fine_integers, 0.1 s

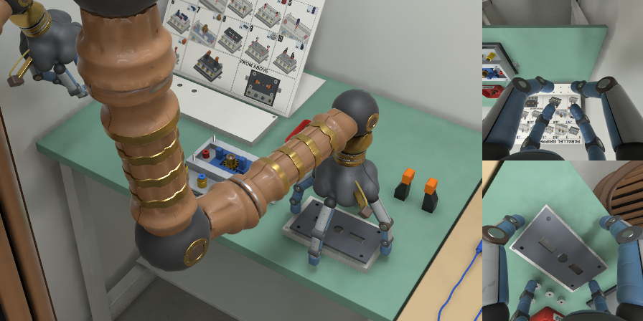R 540 -268 40, -1 0 -100, -15 99 0, 180, tips 0 -101 180, 99 0 181, 0 98 180, -98 0 180. L 380 303 221, 46 7 -88, -72 61 -33, 50, tips 0 35 179, 35 0 179, 0 -35 179, -34 0 179. Base. Camera -348 -800 1102, 56 50 -66, 67 -74 0
53964,-26783,3974,2280,-31235,-32,17965,0,-10109,18022,9881,3,18052,-41,9816,18025,-9824,9,18038,38028,30320,22109,-11938,23922,-2095,4980,0,3478,17918,3503,0,17893,0,-3461,17887,-3411,1,17871,0,0,0

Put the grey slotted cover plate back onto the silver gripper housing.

53921,-26796,3401,2275,-31264,-26,18460,0,-10309,17922,10281,3,17952,-41,10316,17925,-10324,9,17938,38025,30321,22104,-11938,23922,-2095,4911,0,3450,17833,3486,0,17849,0,-3442,17844,-3443,1,17844,-12,-4,-1
